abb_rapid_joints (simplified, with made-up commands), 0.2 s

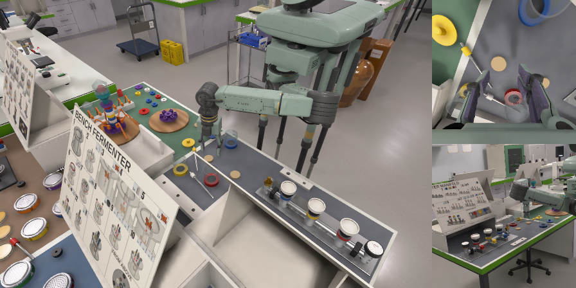R joints -57 110 81 121 69 88 85, 620 -46 75, 0 1 -100, -50 87 1, 56. Torso joints 580. Base. Camera 1098 486 729, -52 -54 -66, -71 70 -2
MoveAbsJ [-57.3,109.7,81.1,121.0,68.5,87.6,85.2], v10, fine, tool0;
g_MoveTo 56.2;
Set_torso [580.2];
Set_base [0.0,0.0,0.0];

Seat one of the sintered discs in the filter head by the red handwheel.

MoveAbsJ [-55.3,108.8,83.3,121.4,70.5,85.8,83.6], v150, fine, tool0;
